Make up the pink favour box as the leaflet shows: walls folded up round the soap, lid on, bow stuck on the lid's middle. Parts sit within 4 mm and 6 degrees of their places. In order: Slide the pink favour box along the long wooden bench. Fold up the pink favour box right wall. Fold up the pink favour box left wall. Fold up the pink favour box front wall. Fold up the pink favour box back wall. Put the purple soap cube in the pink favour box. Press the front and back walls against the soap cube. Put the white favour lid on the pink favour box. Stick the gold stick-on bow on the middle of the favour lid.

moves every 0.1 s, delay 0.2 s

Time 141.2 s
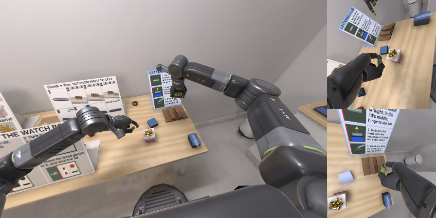C547 R512609367480591463543542580000t533578595i529610621m505541564r490538559l478537555e578561322 L449622321495600493454491412000t533422595i529390622m506460564r490462558l478462555e378587260

L453477479505491498500
L462481483504493498500
L473487488502494498500
L486493494
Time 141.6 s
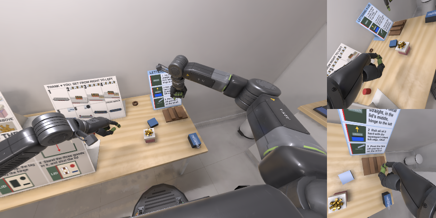C547 R512609367480591463543542580000t533578595i529610621m505541564r490538559l478537555e578561323 L431614313499600499465499406000t533422595i529390622m506460564r490462558l478462555e366577241

hold
hold
hold
hold
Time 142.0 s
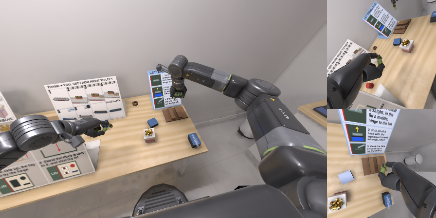C547 R512609368480591463543542580000t533578595i529610621m505541564r490538559l478537555e578561323 L426611311501600500469500405000t533422595i529390622m506460564r490462558l478462555e363571232

hold
hold
hold
hold
hold
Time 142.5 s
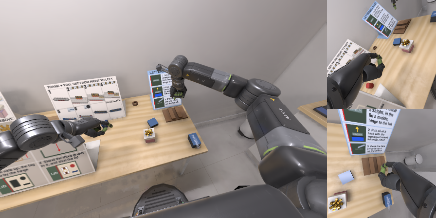C547 R512609367480591463543542580000t533578595i529610621m505541564r490538559l478537555e578561323 L426611311500600500468500405000t533422595i529390622m506460564r490462558l478462555e363571232

hold
hold
hold
hold
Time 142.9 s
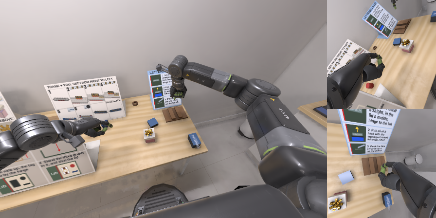C547 R512609368480591463543542580000t533578595i529610621m505541564r490538559l478537555e578561323 L426611311500600500468500405000t533422595i529390622m506460564r490462558l478462555e363571232

hold
hold
hold
hold
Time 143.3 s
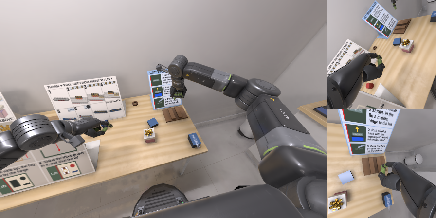C547 R512609367480591463543542580000t533578595i529610621m505541564r490538559l478537555e578561323 L426611311500600500468500405000t533422595i529390622m506460564r490462558l478462555e363571232

done
